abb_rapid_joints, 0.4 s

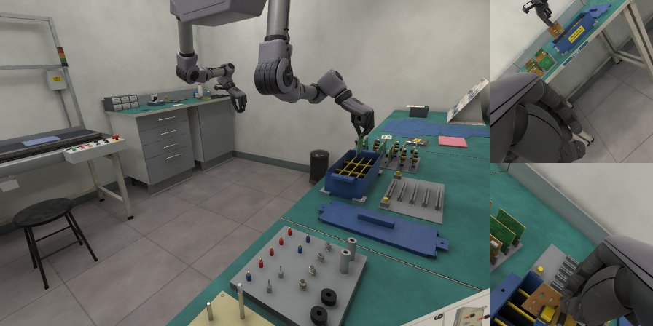R joints -21 3 102 -40 -80 92, 282 -401 175, 1 -8 -100, 10 -99 8, 0, tips 15 43 124, 21 53 126, 5 53 125, -12 43 55, -28 40 51. L joints 8 26 86 68 -96 -95, 408 324 196, 5 -10 -99, 10 99 -9, 8, tips 15 -35 124, 21 -58 125, 5 -58 125, -11 -40 66, -27 -38 59. Torso joints 707. Base. Camera -670 -659 427, 69 62 -36, 65 -76 -6
T_ROB_R: MoveAbsJ [-20.6,2.6,101.8,-39.5,-80.0,92.2], vmax, fine, tool0;
T_ROB_R: g_MoveTo 0.0;
T_ROB_R: Set_thumb [14.7,42.9,123.6];
T_ROB_R: Set_index [21.0,53.3,125.6];
T_ROB_R: Set_middle [5.0,52.8,124.5];
T_ROB_R: Set_ring [-11.8,43.4,55.5];
T_ROB_R: Set_little [-27.7,39.9,50.5];
T_ROB_L: MoveAbsJ [8.1,26.2,85.7,68.4,-95.9,-94.8], vmax, fine, tool0;
T_ROB_L: g_MoveTo 7.9;
T_ROB_L: Set_thumb [15.0,-35.4,124.2];
T_ROB_L: Set_index [21.5,-58.5,125.0];
T_ROB_L: Set_middle [5.0,-58.3,125.4];
T_ROB_L: Set_ring [-11.3,-40.1,65.6];
T_ROB_L: Set_little [-27.1,-37.6,59.2];
Set_torso [707.5];
Set_base [0.0,0.0,0.0];

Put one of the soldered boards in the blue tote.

T_ROB_R: MoveAbsJ [-35.9,3.7,109.1,-40.8,-74.8,98.3], vmax, fine, tool0;
T_ROB_R: g_MoveTo 0.5;
T_ROB_R: Set_thumb [19.8,76.0,105.6];
T_ROB_R: Set_index [19.0,33.8,116.0];
T_ROB_R: Set_middle [5.0,37.6,115.4];
T_ROB_R: Set_ring [-11.6,43.5,55.5];
T_ROB_R: Set_little [-27.3,39.1,51.0];
T_ROB_L: MoveAbsJ [8.0,26.2,85.8,68.3,-95.8,-94.8], vmax, fine, tool0;
T_ROB_L: g_MoveTo 8.0;
T_ROB_L: Set_thumb [14.7,-35.9,124.2];
T_ROB_L: Set_index [21.3,-58.5,125.0];
T_ROB_L: Set_middle [5.0,-58.4,125.4];
T_ROB_L: Set_ring [-11.4,-40.1,65.7];
T_ROB_L: Set_little [-27.6,-37.5,58.8];
